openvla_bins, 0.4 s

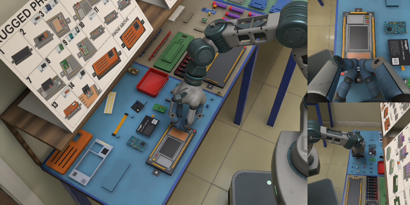R 93 73 1191, -19 86 47, -27 -50 82, 7, tips 0 -10 157, 9 0 158, 0 16 158, -17 0 157. Base. Camera 1061, -8 -58 -81

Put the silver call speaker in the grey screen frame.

128 130 131 129 129 128 0 128 128 128 128 128 128 128 128 128 128 128 128 128 128 128
